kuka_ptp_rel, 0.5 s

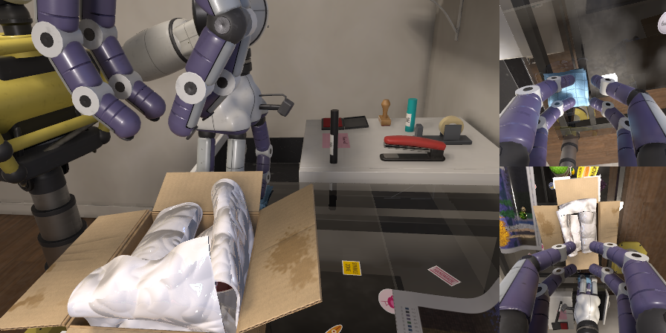R joints 128 29 -104 59 -65 108 17, 816 -369 1050, 0 0 -100, -97 -25 0, 28, tips 30 -27 235, 29 27 234, -29 27 234, -29 -27 235. L joints 109 3 -95 72 -73 92 -19, 729 -78 792, 0 0 -100, 4 -100 0, 34, tips 30 30 235, 29 -30 235, -29 -30 234, -29 30 234. Torso joints 349. Camera 1032 -636 1125, -41 82 -40, 91 41 -7

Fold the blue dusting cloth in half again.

R: GRIP(28.4)
L: PTP_REL {A1 -0.38, A2 -0.02, A3 -0.17, A4 0.12, A5 -0.25, A6 -0.32, A7 -0.23}
L: GRIP(22.5)
L: SET_thumb({thumb_x 0.0, thumb_y -5.7, thumb_z 0.1})
L: SET_index({index_x 0.0, index_y 5.5, index_z 0.0})
L: SET_middle({middle_x 0.0, middle_y 4.5, middle_z 0.0})
L: SET_ring({ring_x 0.0, ring_y -4.5, ring_z 0.0})
